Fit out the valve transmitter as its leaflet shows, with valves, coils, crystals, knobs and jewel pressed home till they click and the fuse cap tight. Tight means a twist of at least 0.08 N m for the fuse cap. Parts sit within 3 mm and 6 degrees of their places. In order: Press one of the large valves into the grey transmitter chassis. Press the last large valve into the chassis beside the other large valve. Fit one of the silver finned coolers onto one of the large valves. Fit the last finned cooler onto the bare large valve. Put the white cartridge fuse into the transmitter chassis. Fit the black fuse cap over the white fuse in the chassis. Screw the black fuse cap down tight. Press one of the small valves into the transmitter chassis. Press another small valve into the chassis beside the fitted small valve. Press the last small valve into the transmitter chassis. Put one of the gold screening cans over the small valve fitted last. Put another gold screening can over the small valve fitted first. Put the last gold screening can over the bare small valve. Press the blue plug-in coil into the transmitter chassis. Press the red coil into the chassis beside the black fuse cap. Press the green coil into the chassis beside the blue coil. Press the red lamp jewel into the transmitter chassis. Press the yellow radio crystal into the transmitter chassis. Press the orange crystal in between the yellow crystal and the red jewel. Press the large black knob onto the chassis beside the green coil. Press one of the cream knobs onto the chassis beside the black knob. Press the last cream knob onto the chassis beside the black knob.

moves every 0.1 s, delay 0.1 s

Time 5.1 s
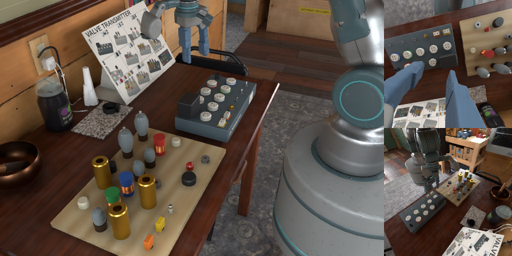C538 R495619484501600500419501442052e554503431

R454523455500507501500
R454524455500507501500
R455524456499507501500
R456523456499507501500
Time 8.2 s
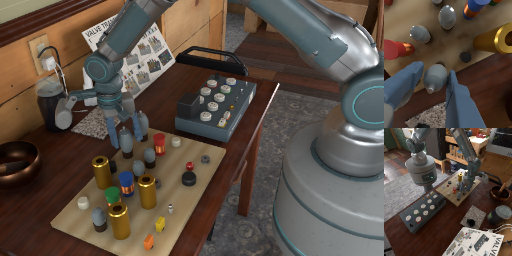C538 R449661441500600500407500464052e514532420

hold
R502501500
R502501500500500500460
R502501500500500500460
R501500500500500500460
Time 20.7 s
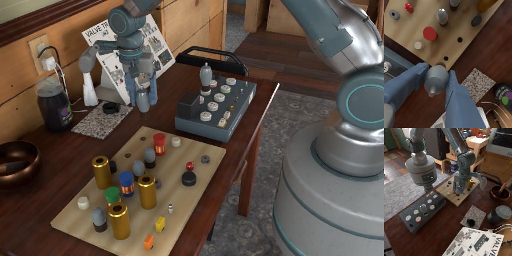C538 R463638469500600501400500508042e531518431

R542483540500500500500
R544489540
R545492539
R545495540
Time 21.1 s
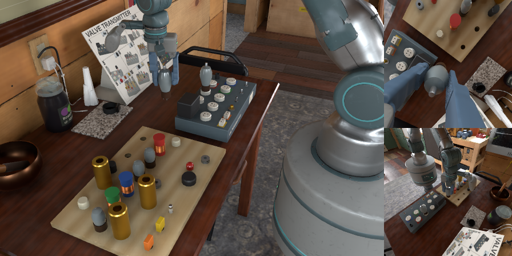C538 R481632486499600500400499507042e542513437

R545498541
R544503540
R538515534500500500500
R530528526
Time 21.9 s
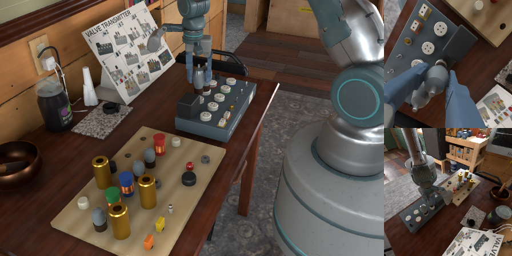C538 R503646506499600500400499508042e549518451

hold
hold
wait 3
R499500498
hold
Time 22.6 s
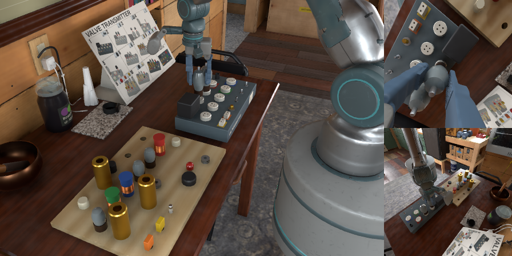C538 R503645505499600500400499508042e549518451

hold
hold
R502502500
R503503501501500500500
R502506501
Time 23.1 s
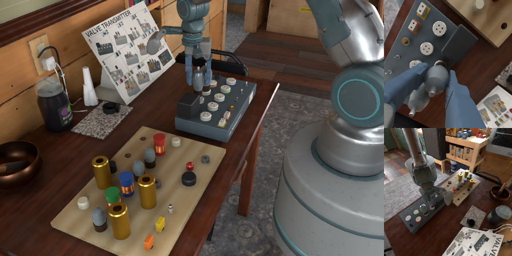C538 R503646506499600500400499508042e549518451

R501508500
R501511499
R501511498
R501508498
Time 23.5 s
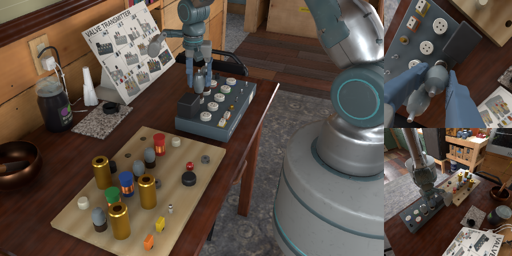C538 R503649506499600501400499508042e547520453

hold
hold
R500504499
R499502499500500500514
R499502499500500500508
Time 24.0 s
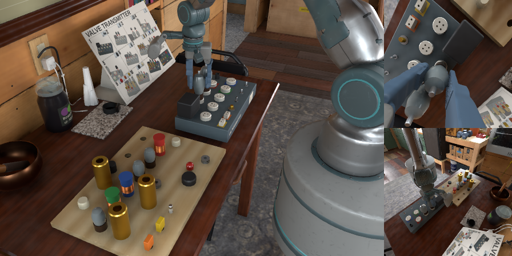C538 R503649506499600501400499508042e547520453

hold
hold
R501497499
R500485499
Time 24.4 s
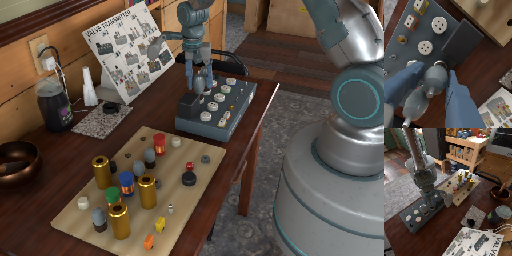C538 R503650506499600501400499507051e547520453

R500472498
R501459489500500501500
R504459475500501501500
R504479457500502501500
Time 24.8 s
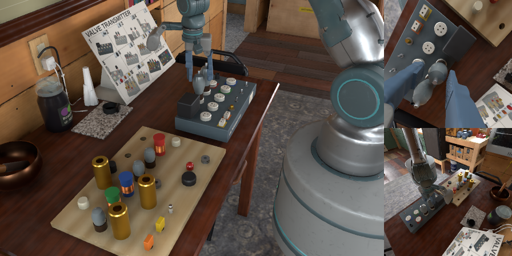C538 R503637504498600501400498508051e552511445

R503506443500502502483
R503524436500502502500
R505528436500502502500
R506529437499502502500
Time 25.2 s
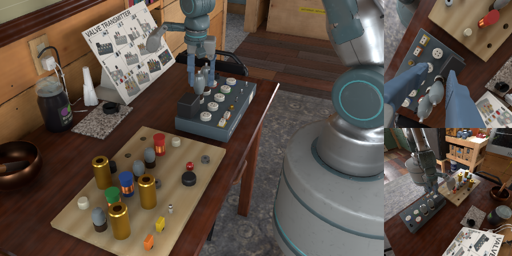C538 R504640481496600502401496511034e553505434

R506528438499502502500
R507528437500502502500
R507528436500502502500
R507532441499502502500
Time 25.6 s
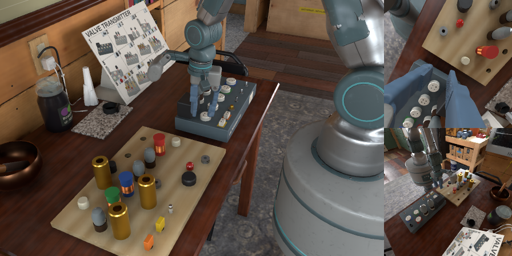C538 R507651455493600502401493514034e548505426

R506536451499502501500
R505537468
R503533483499501501500
R502521495
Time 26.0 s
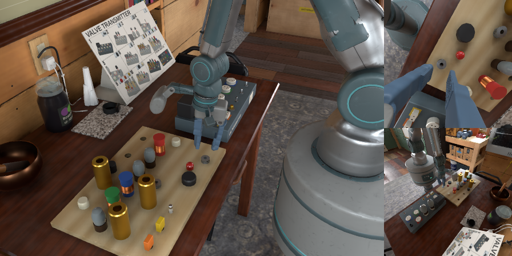C538 R508665438492600502402492516034e536512425

R502508499
hold
hold
R501504499
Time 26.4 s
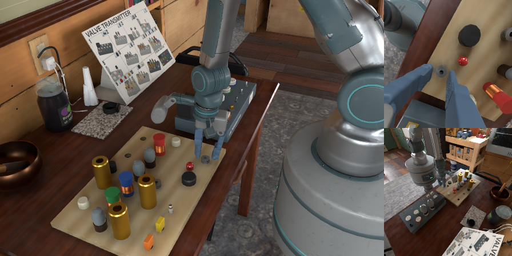C538 R509668437491600502402491516034e535513426

R500506498500499500500
R500510498
R501513498500500500500
R503511498
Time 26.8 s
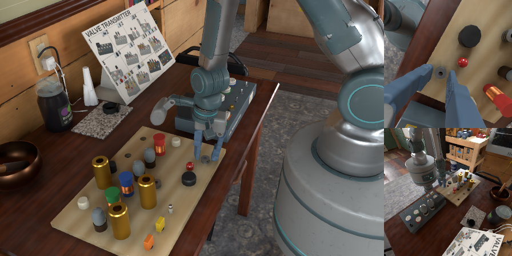C538 R508670437492600502402492516034e532515426

R505507499
R505503499
hold
hold
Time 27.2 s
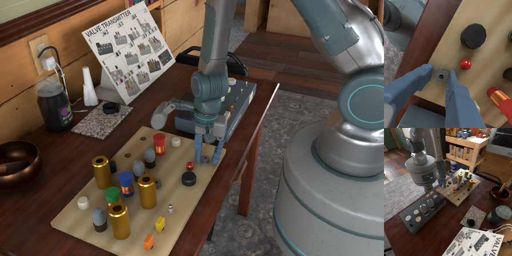C538 R509672436493600502402492516034e531516427

R502503499500500501484
hold
hold
R503502499
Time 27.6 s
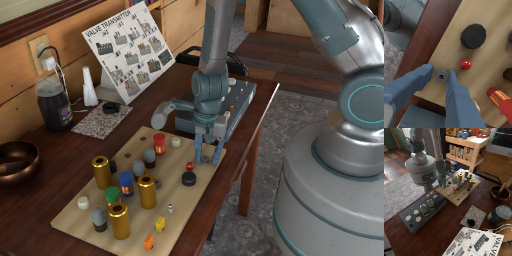C538 R509672436493600502402492516025e531516427

R503501499
R503498499
R503495499500500501492
R502491499
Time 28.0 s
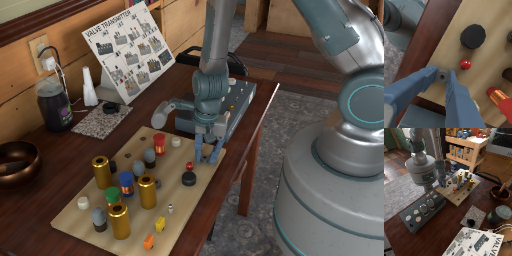C538 R509671436492600502402492516024e533515426

R502490499
R502494500
hold
hold
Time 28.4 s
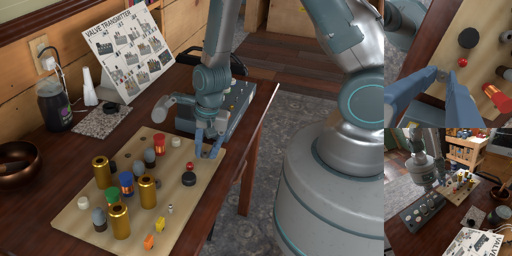C538 R509667436491600502402491516024e536512425

hold
hold
hold
R503502500
R504503500
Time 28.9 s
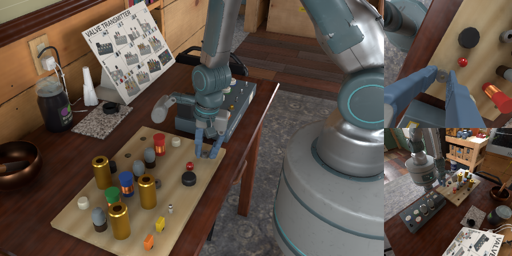C538 R509667436491600502402491516024e535512425

hold
hold
hold
R502489501
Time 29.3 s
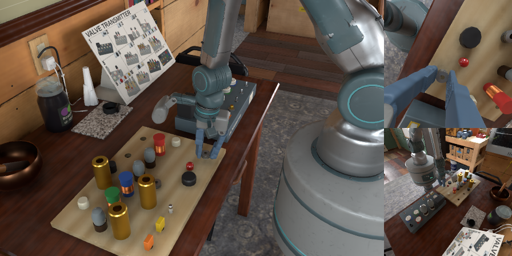C538 R509668436492600502402492516024e535512425

R502476506
R503466519500498500500
R503465534500496500500
R502468547500494500500
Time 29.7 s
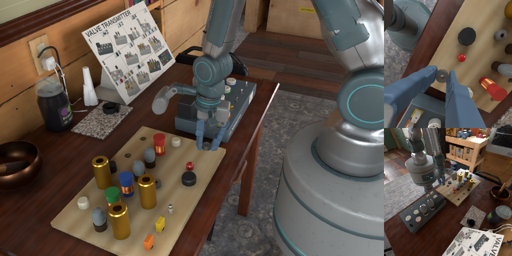C538 R510657441491600502401491514024e547504424

R502473554500493500500
R502476558500493500500
R502477559501493500500
R502477559501493500500
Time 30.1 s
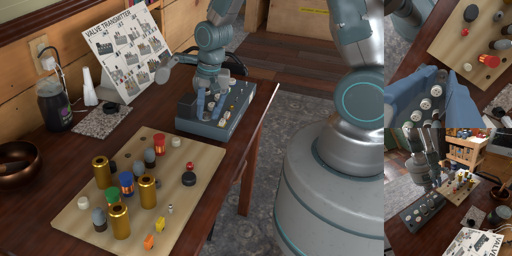C538 R511646464491600500401491505024e556502431

R502476558501493500500
R503477559501493500500
R504478560501493500500
R502479559501494499500
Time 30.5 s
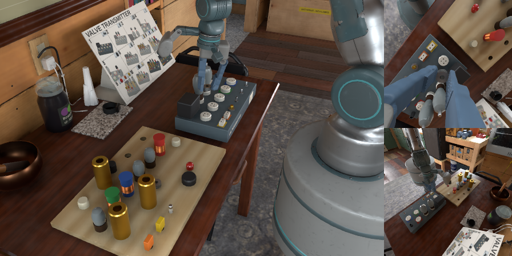C538 R512636488491600499401491494024e560504439

R500479558501494499500
R500484556501493500500
R502490553500493500500
R502505538
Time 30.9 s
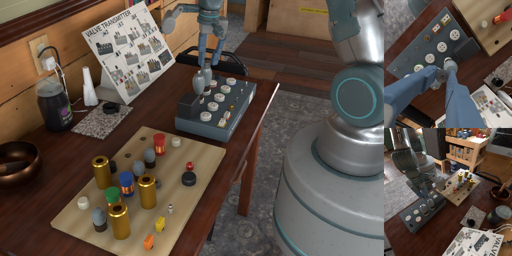C538 R512628513491600499402491484024e560511450

R501517519501498500500
R500516505
hold
hold
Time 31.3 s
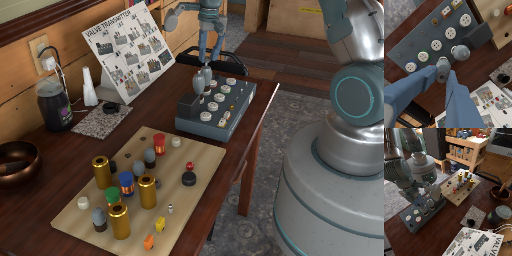C538 R513632521492600498402491482024e559515454

hold
hold
R499500498
R498499498
hold
